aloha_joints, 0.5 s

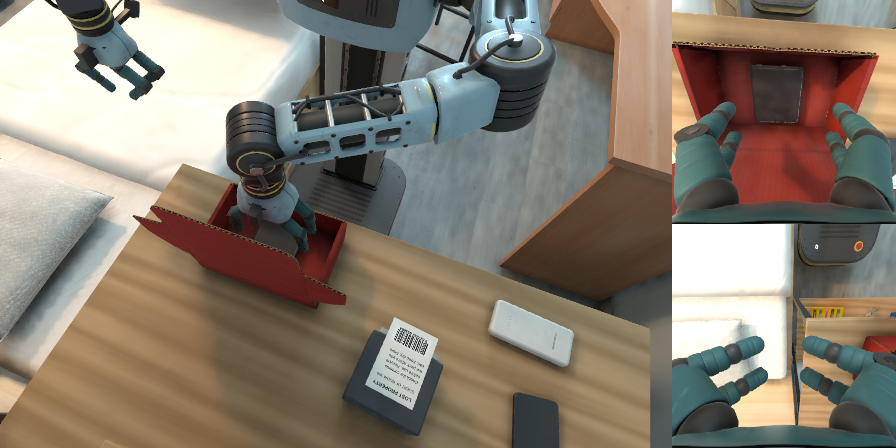R joints 80 80 -70 125 94 -100 -45, 380 -312 164, 0 0 -100, 0 100 0, 32, tips 19 -25 109, 19 24 109, -19 24 109, -19 -24 109. L joints 99 15 -102 78 100 -82 -26, 516 31 117, 1 0 -100, -6 100 0, 101, tips 19 59 131, 19 -58 131, -19 -58 131, -19 58 132. Torso joints 650. Base. Camera 759 210 699, -44 -13 -89, -36 93 4
[1.719, 0.270, -1.775, 1.355, 1.739, -1.440, -0.453, 0.90, 0.019, 0.059, 0.131, 0.019, -0.058, 0.131, -0.019, -0.058, 0.131, -0.019, 0.058, 0.132, 1.398, 1.388, -1.223, 2.173, 1.643, -1.740, -0.786, 0.29, 0.019, -0.025, 0.109, 0.019, 0.024, 0.109, -0.019, 0.024, 0.109, -0.019, -0.024, 0.109, 0.650, 0.000, 0.000, 0.000]

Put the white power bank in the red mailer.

[1.781, 0.673, -1.820, 1.615, 1.725, -1.448, -0.207, 0.90, 0.019, 0.059, 0.131, 0.019, -0.059, 0.131, -0.019, -0.059, 0.132, -0.019, 0.058, 0.132, 1.399, 1.388, -1.222, 2.173, 1.644, -1.742, -0.786, 0.29, 0.019, -0.025, 0.109, 0.019, 0.023, 0.108, -0.019, 0.023, 0.108, -0.019, -0.024, 0.109, 0.649, 0.000, 0.000, 0.000]
